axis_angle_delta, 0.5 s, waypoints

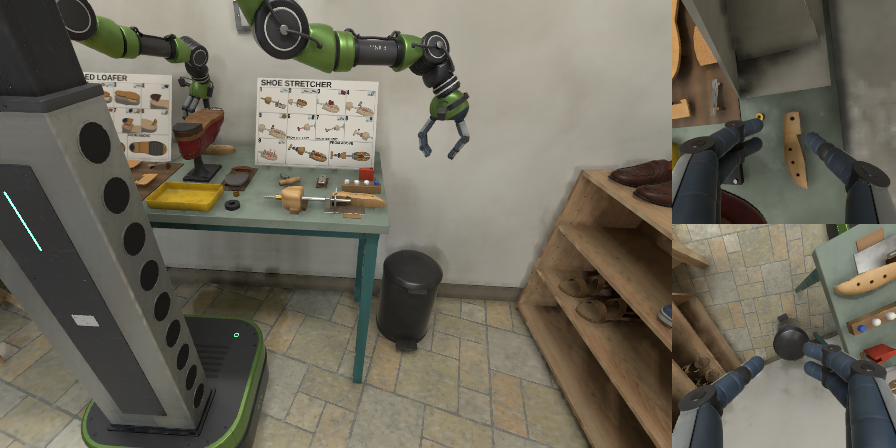R 235 -759 962, 0 -1 -100, 35 93 -1, 42, tips 0 -30 145, 12 29 146, -12 29 146. L 569 41 917, -17 29 -94, 95 -21 -23, 45, tips 0 32 146, 12 -31 146, -12 -31 146. Base. Camera -580 -518 1265, 83 3 -56, 5 -100 2

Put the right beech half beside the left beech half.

right position: 0.0 0.0 0.0; gripper: 4.2; thumb: 0.0 0.1 0.0; index: 0.0 -0.1 0.0; middle: 0.0 0.0 0.0
left position: -0.2 -1.3 -7.5; rotation: -0.92 0.01 0.38 21.1; gripper: 4.5; thumb: 0.0 0.0 -0.1; index: 0.0 0.0 0.0; middle: 0.0 0.0 0.0
base: 0.0 0.0 0.0
